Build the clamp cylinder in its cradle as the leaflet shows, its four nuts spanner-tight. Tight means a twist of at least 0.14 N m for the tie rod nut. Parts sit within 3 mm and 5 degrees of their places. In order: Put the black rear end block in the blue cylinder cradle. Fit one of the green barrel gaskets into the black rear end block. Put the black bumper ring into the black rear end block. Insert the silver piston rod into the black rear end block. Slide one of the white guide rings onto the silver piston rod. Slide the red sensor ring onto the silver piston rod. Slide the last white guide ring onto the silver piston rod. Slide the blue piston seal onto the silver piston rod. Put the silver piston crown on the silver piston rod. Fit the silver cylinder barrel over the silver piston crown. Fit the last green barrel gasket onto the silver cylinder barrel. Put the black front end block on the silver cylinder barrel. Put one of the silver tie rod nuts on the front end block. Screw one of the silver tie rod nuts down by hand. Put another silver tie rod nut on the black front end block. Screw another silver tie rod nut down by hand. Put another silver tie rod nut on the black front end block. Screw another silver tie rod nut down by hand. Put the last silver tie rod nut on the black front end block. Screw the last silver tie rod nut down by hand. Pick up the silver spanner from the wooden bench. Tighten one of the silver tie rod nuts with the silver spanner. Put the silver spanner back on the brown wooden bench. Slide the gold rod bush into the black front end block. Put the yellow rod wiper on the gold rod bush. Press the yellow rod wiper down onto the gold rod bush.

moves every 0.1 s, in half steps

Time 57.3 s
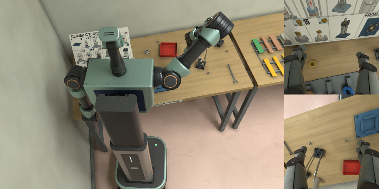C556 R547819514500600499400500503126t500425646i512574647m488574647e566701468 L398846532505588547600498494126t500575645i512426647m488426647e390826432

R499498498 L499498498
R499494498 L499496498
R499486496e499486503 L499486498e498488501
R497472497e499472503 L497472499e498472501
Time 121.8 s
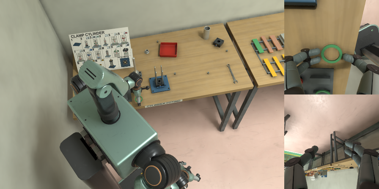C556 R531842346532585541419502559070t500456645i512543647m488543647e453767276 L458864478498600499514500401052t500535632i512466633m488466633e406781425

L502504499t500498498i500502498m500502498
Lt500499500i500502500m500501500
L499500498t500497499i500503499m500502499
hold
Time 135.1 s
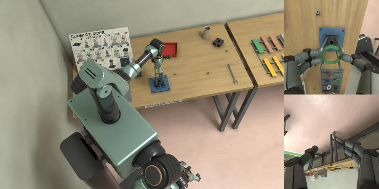C556 R531842346532585541419502559070t500456645i512543647m488543647e453766276 L495826507499600498516499401044t500531630i512470631m488470631e442766448

L499512498
L499510498
L499510498
L499510496
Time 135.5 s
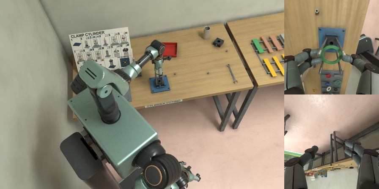C556 R531842346532585541419502559070t500456645i512543647m488543647e453766276 L495829507499600498516499401044t500531630i512470631m488470631e443766448

L499508496
L499508496
L499508498
L499508498
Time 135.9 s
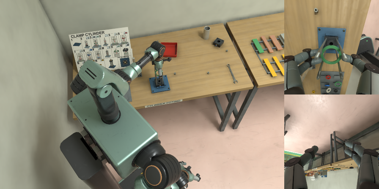C556 R531842346532585541419502559070t500456645i512543647m488543647e453766276 L495831506499600498516499401044t500531630i512470631m488470631e443766448

L499508498
L499510498
L499510496
L499510496
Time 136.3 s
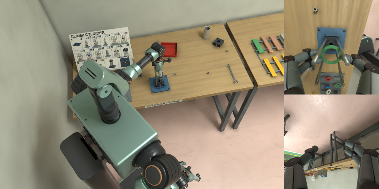C556 R531842346532585541419502559070t500456645i512543647m488543647e453766276 L495834506499600498516499401044t500531630i512470631m488470631e444766448

L497510497
L497508499
L499510498
L499510498
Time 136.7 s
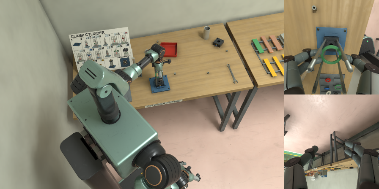C556 R531842346532585541419502559070t500456645i512543647m488543647e453766276 L495836506499600498516499401044t500531630i512470631m488470631e444766447

L499506498
L499502498
hold
hold
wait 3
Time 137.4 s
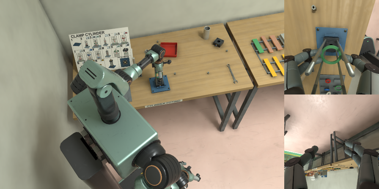C556 R531842346532585541419502559070t500456645i512543647m488543647e453766276 L495837506499600498516499401044t500531630i512470631m488470631e444766447

L498500501
hold
hold
hold
L499498498
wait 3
Lt500497499i500502500m500502500
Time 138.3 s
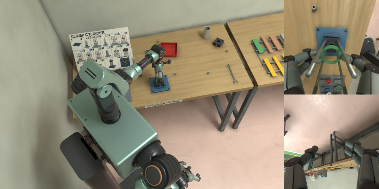C556 R531842346532585541419502559070t500456645i512543647m488543647e453766276 L495838507499600498516499401044t500531630i512470631m488470631e445765448

Lt500501500i500501500m500501500
Lt500502500i500498500m500498500
Lt500503500i500497501m500497501
Lt500503501
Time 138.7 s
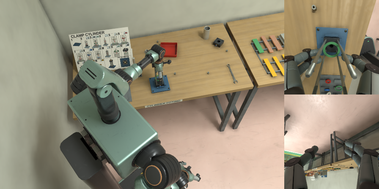C556 R531842346532585541419502559070t500456645i512543647m488543647e453766276 L495838507499600498516499401047t500533630i512469631m488468631e445765448

hold
Lt500501501
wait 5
L499488498
L497476497
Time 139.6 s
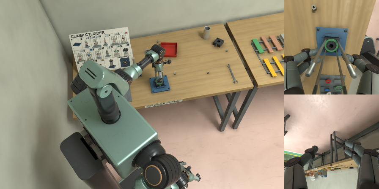C556 R531842346532585541419502559070t500456645i512543647m488543647e453766276 L495837507499600498516499401050t500534631i512468632m488467632e444765448

L497462497
L495450498
L497438499
L499430498
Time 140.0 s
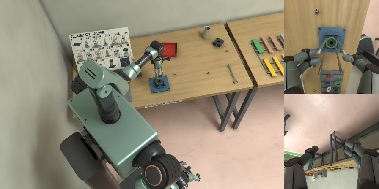C556 R531842346532585541419502559070t500456645i512543647m488543647e453766276 L494829507499600499516499401050t500534631i512468632m488467632e442766448

L499424496
L494424494
L469448485
L443474477498500501500
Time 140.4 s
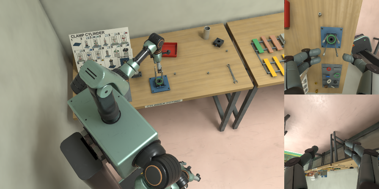C556 R531842346532585541419502559070t500456645i512543647m488543647e453766276 L492813505499600499516499401050t500534631i512468632m488467632e438767449

L425494473
L421502473
L421504473
L424504476
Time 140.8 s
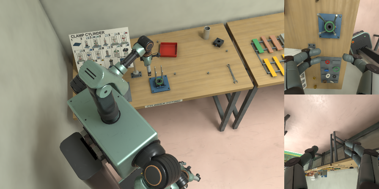C556 R531842346532585541419502559070t500456645i512543647m488543647e453766276 L476813500499600498516499401050t500534631i512468632m488467632e420770448

L424508476
L423512474t500499499
L425516473t500497499i500501500m500502500
L428520474t500496498i500503498m500503498
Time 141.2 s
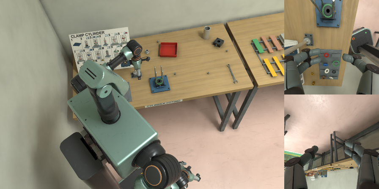C556 R531842346532585541419502559070t500456645i512543647m488543647e454767276 L460816496499600498516499401049t500533631i512468632m488467632e399767448

L432526475t500499500i500501500m500501500
L435530478t500499500i500501500m500501500
L436530480t500498500i500503500m500504500
L435530483m500504499
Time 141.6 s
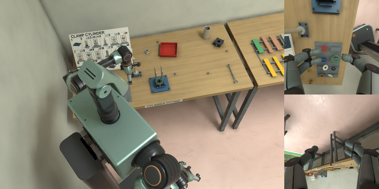C556 R531842346532585541419502559070t500456645i512543647m488543647e454767276 L446822491499600498516498401045t500531630i512469632m488469632e382758447

L435532484t500496500i500503499
L437534484t500499499i500501499
L434536481t500497499i500502499m500503499
L431536479t500498500i500503500
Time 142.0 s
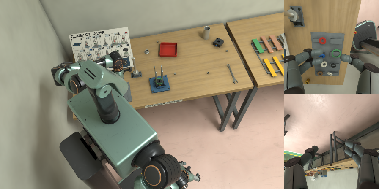C556 R531842346532585541419502559070t500456645i512543647m488543647e454767276 L432830488499600498516498401039t500528629i512472630m488472631e370747448

L433534479t500499500i500501500m500502500
L433536477t500498499i500503499m500502499
L433536479t500501500i500501500m500501500
L433534479t500499499i500502499m500502499
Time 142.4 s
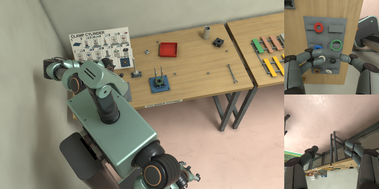C556 R531842346532585541419502559070t500456645i512543647m488543647e453767276 L418838484499600498516498401034t500526629i512475630m488475630e363735449

L435534476t500501500i500500501m500501500
L435536476t500499501m500500501
L440542479t500500501m500499501
L449548482
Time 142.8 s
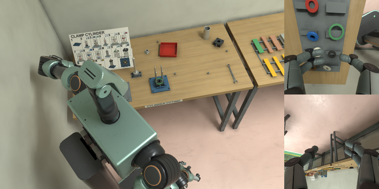C556 R531842346532585541419502559070t500456645i512543647m488543647e453767276 L404846480499600498516498401034t500526629i512475631m488475631e360732448

L459550487
L472544493
L483534495
L490524497
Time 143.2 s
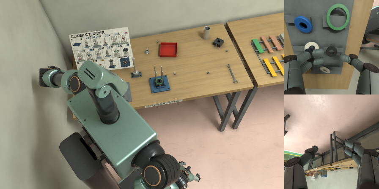C556 R530841346532585541419502559070t500456645i512543647m488543647e453767276 L397855478499600498516498401034t500526630i512475631m488475631e359742439

L495512498
hold
hold
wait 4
L504496499
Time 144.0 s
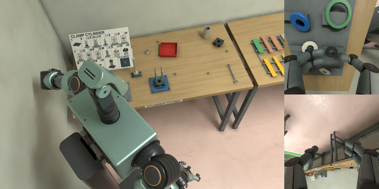C556 R531842346532585541419502559070t500456645i512543647m488543647e453767276 L396858478499600498516498401034t500526630i512475631m488475631e359744437

hold
hold
hold
L502502499
L502504499
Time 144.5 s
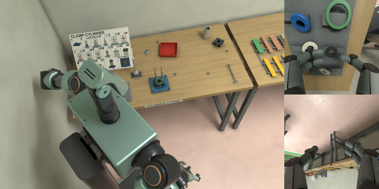C556 R531842346532585541419502559070t500456645i512543647m488543647e453767276 L397858478499600498516498401034t500526630i512475631m488475631e359744437

L501508497
L501508497
L502510499
L502510499
